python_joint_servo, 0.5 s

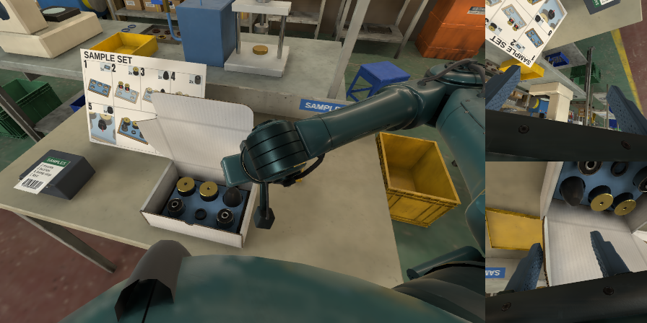R joints 81 41 -92 139 -132 95 -83, 380 -118 185, 53 -1 -85, 0 100 -1, 61. L joints 118 46 -89 95 -104 93 -119, 562 263 457, 60 18 -78, -27 96 1, 110. Torso joints 447. Base. Head -17 49. Camera 104 -24 552, 63 -20 -75, -30 -96 0
right.servo_j([1.419, 0.708, -1.604, 2.431, -2.301, 1.662, -1.449])
right.gripper.move(0.061)
left.servo_j([2.068, 0.804, -1.553, 1.652, -1.810, 1.614, -2.071])
left.gripper.move(0.110)
torso.move(0.447)
base.move(0.000, 0.000, 0.000)
head.move(-0.301, 0.849)

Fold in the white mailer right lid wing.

right.servo_j([1.417, 0.658, -1.603, 2.397, -2.301, 1.669, -1.438])
right.gripper.move(0.060)
left.servo_j([2.067, 0.804, -1.553, 1.651, -1.809, 1.614, -2.072])
